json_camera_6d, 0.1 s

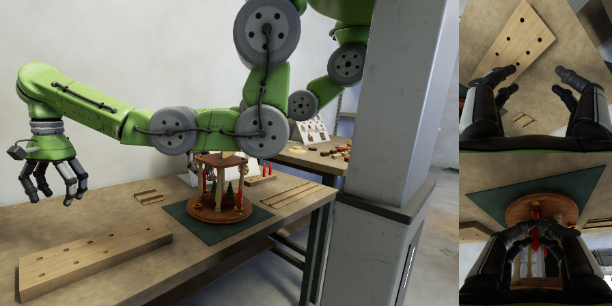R -109 81 923, 26 92 -29, 85 -7 52, 0, tips 18 -6 146, 18 7 146, -18 13 147, -18 -13 147. L -410 102 547, -4 97 22, -100 -6 8, 63, tips 19 39 146, 18 -39 147, -18 -39 147, -18 38 146. Base. Camera 1160, 5 -97 -22
{"right": {"position": [-0.109, 0.081, 0.923], "rotation": [-0.461, 0.379, 0.802, 0.849, -0.073, 0.523], "gripper": 0.000, "thumb": [0.018, -0.006, 0.146], "index": [0.018, 0.007, 0.146], "middle": [-0.018, 0.013, 0.147], "ring": [-0.018, -0.013, 0.147]}, "left": {"position": [-0.410, 0.102, 0.547], "rotation": [-0.087, 0.221, -0.971, -0.995, -0.060, 0.076], "gripper": 0.063, "thumb": [0.019, 0.039, 0.146], "index": [0.018, -0.039, 0.147], "middle": [-0.018, -0.039, 0.147], "ring": [-0.018, 0.038, 0.146]}, "base": [0.000, 0.000, 0.000]}

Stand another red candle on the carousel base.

{"right": {"position": [-0.108, 0.087, 0.924], "rotation": [-0.461, 0.377, 0.803, 0.850, -0.073, 0.522], "gripper": 0.000, "thumb": [0.018, -0.004, 0.145], "index": [0.018, 0.004, 0.144], "middle": [-0.018, 0.008, 0.144], "ring": [-0.018, -0.008, 0.144]}, "left": {"position": [-0.410, 0.101, 0.546], "rotation": [-0.087, 0.221, -0.971, -0.995, -0.061, 0.076], "gripper": 0.062, "thumb": [0.019, 0.039, 0.146], "index": [0.018, -0.039, 0.147], "middle": [-0.018, -0.039, 0.147], "ring": [-0.018, 0.039, 0.146]}, "base": [0.000, 0.000, 0.000]}
